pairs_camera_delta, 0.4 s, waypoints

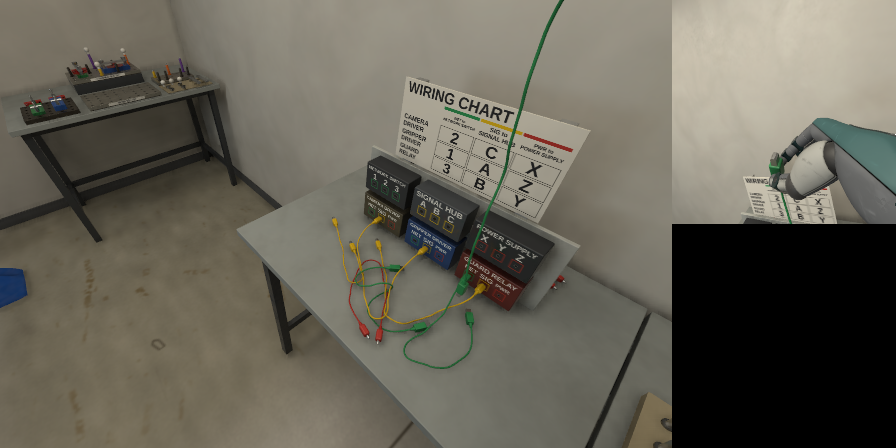R 225 -239 274, -42 -16 89, 77 -57 26, 3, tips 14 34 124, 17 59 125, 7 45 62. Base. Head 60 41. Camera 708, 0 -75 -66

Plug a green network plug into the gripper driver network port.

position x=-14 y=-1 z=+1 rotation rx=+0.0 ry=-1.1 rz=-1.0 grip=-3 thumb thumb_x=+3 thumb_y=+17 thumb_z=-6 index index_x=+2 index_y=-15 index_z=-6 middle middle_x=+0 middle_y=+0 middle_z=+0 | base forward=+0 left=+0 turn_left=+0.0 | head pan=-0.1 tilt=+0.1
